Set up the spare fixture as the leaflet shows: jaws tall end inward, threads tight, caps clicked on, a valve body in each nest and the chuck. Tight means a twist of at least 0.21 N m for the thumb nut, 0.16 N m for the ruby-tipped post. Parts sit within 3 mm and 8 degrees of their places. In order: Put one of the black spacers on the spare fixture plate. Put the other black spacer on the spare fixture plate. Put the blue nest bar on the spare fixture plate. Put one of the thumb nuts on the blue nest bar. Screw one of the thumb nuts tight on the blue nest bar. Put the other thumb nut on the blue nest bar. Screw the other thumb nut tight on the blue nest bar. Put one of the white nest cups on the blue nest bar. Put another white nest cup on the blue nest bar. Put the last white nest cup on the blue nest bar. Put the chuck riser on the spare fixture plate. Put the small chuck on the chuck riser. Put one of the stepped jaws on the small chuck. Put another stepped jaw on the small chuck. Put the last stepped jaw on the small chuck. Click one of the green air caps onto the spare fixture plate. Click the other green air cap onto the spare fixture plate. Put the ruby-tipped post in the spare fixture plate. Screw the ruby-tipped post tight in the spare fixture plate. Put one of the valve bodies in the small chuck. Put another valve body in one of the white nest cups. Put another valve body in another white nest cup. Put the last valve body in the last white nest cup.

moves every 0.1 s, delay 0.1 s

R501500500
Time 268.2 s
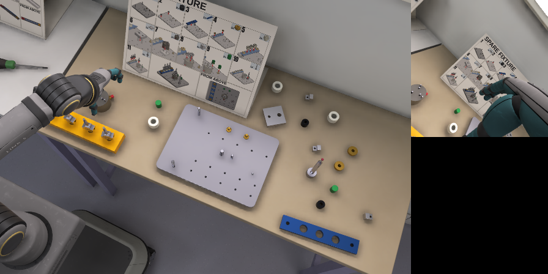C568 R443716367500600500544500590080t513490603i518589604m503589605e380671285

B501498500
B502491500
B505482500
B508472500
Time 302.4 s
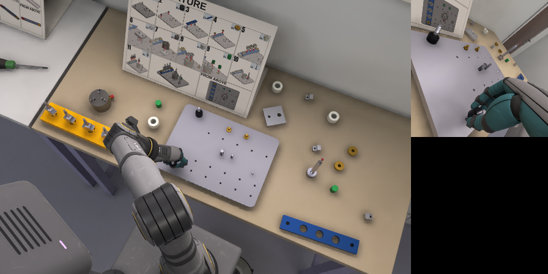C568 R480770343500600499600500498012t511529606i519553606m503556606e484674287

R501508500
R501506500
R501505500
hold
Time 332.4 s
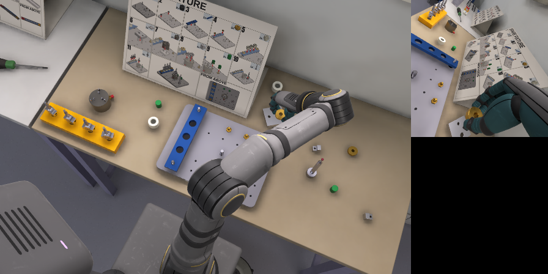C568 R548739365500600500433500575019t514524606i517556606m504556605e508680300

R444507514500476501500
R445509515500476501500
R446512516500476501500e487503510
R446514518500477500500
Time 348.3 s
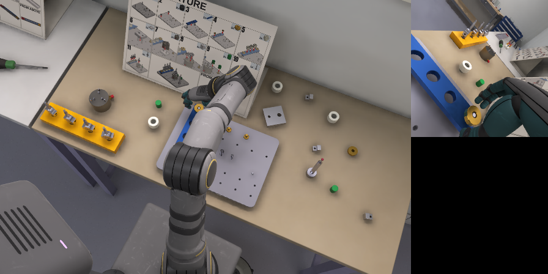C568 R498765382501600500403501525044t513511604i517567606m504568605e496686313

hold
hold
R501500500500499500500
hold
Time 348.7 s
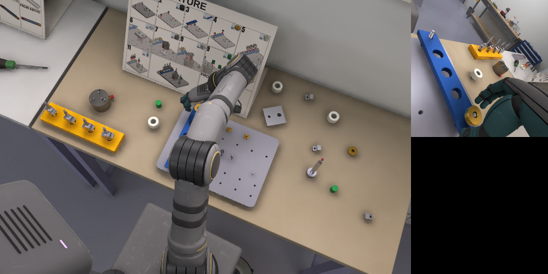C568 R498765382500600500400500502044t513511604i517567606m504568605e497690317

hold
Rt500503500i500496500m500497500
Rt500505500i500495500m500495500
Ri500495500m500495500
Rt500504500i500494500m500495500
Rt500504500i500494500m500495500
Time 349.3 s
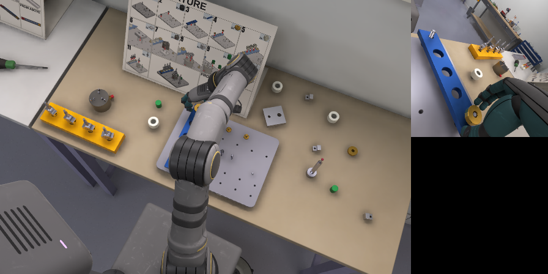C568 R498765382500600500400500502035t513515604i517562606m504563605e497690317

Rt500504500i500494500m500495500
Rt500504500i500494500m500495500
Rt500504500i500499500m500495500
Rt499504500m500495500
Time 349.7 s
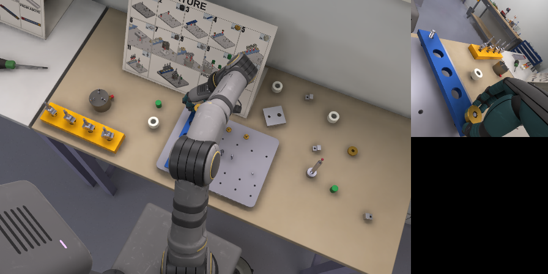C568 R498765382500600500400500502026t513519604i517557606m504558605e497690317

Rt499504500m500499500
Rt500504499i500492498m500498499
Rt501511497i500488497m500496498
Rt502517494i500484495m500493497
Rt501516495i499486496
R501499500500501500500t500511497i499489497m500495498
R501499500500508500500
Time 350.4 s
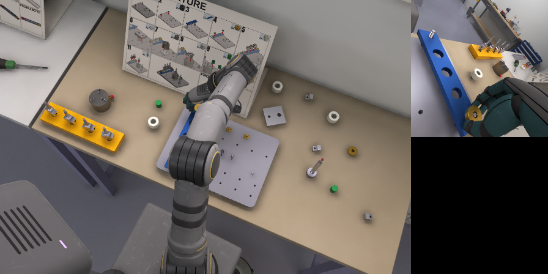C568 R498765382500600500400500502020t514522604i518555606m503556605e497690317

R501500500500517500500t500513496i499488496
R501500500500529500500t501515496i499487496m500495498
R501500500500539500500t502517495i499486496m500494498e490480476
R502499500500546500500
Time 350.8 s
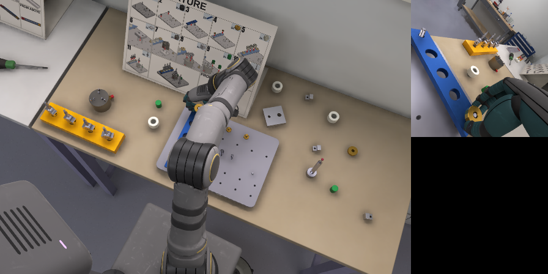C568 R498765382500600500401500517020t513522604i518555605m503555605e497688314

R502499500500549500500
R502499500500549500500t502515496i499488496
R502500500500549500500t502517495i499486495
R502500500500549500500
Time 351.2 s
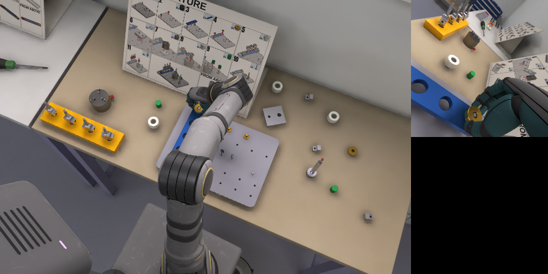C568 R498765382500600499423500564020t513522604i518555606m503555605e493681305

R502500499500549500500
R502500499500549499500
R502500499500549499500
R501501499500549499500e472497486
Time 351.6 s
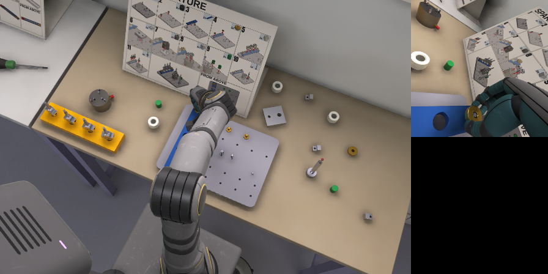C568 R498765382500600499475501597020t513523604i519555606m503555605e489675294

R501501499500548500500
R501501499500548500500
R502500500500548499500e419527502
R501499500500549498500
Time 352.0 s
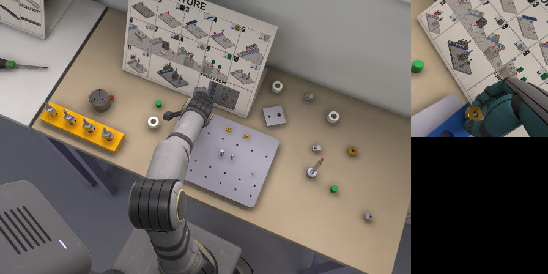C568 R498766382498600499522501598019t513523604i519556606m503555605e479676292

R501498500501549498500
R501499500501549498500
R501499500500549499500
R501500500500550499500
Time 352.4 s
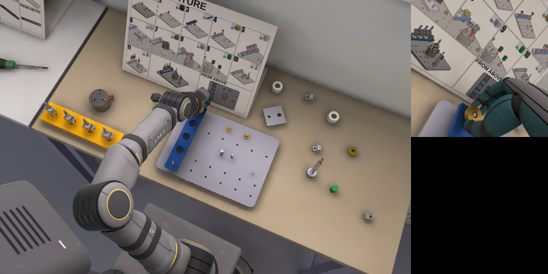C568 R498765382499600500569501572019t514523604i519555606m503554605e453690294

R501500499499550499500t501515496i498487496m501496499
R501500499500550499500t501511497i498489497m501497499
R501500499499549500500t501513496i498488496
R501500499500549500500t501515496i499487496m501496499
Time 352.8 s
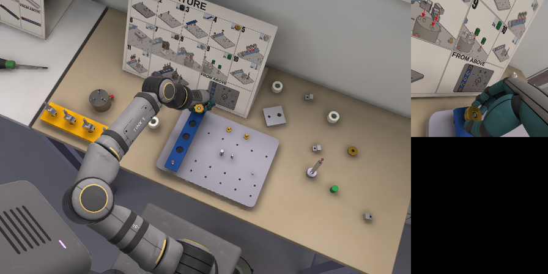C568 R498765382500600500597500524020t513522604i518555606m503555605e443707302

R501500499500549500500t502517494i499486495m501495498e516528537
R501499499500549500500
R501499499499549500500t502517495
R501499499499549500500t502515496i498488496m500496498
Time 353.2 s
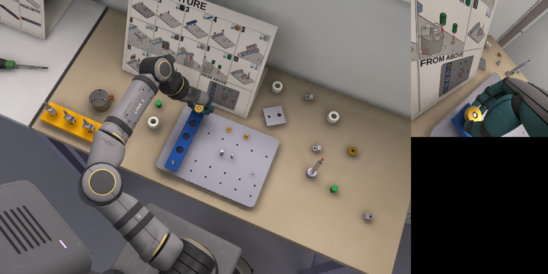C568 R498765382500600501595500470020t513522604i518555605m504555605e447717313

R501499499499548501500t502512497i499490497m500497499
R500499499500541500500i499490497
R500499499500532501500e530500519
R500499499500520500500t502513497
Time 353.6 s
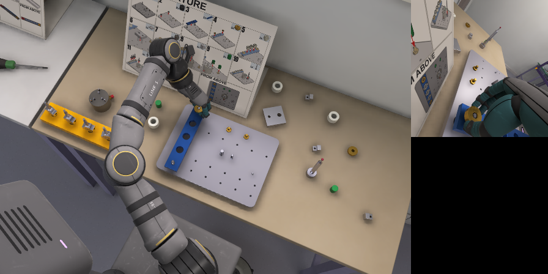C568 R498765382500600500567500426020t513522604i518555605m504555605e458721324

Rt501512497
hold
hold
Rt502514496i499489497
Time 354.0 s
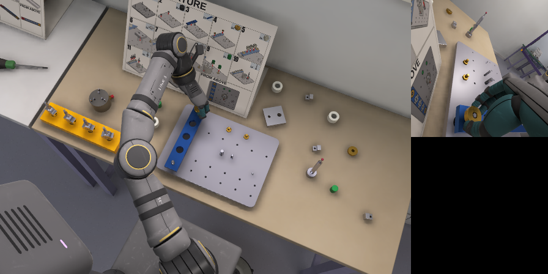C568 R498765382501600500553500415020t513522604i518555605m504555605e463720327

Rt502516495i499488496m500496498
Rt501508498i499494498m500498499
Rt500499500i499500500m500500501
R501499499i500501500m500501500
Rt500498500i500501500m500502500
Rt500498500i500502500m500503500
Rt500497500i500502500m500503500
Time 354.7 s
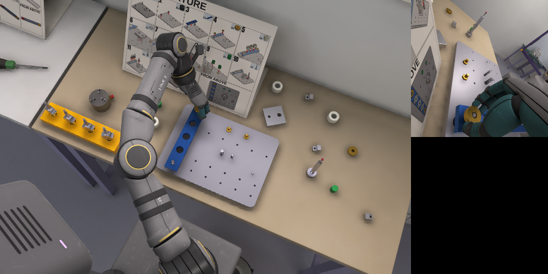C568 R498765382500600500553500415024t514519604i518557606m503556605e463720327

Rt500492500i500509500m500509500
Rt500494500
Rt499496500
hold
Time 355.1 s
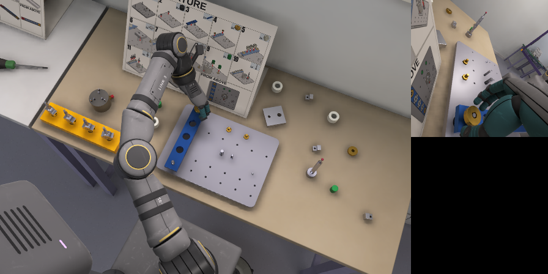C568 R498765382500600500553500415039t513513604i518565606m503565605e463720327

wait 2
R501500500500496500500
R501500500500489500500
R501500500500476500500
R501499500500461501500
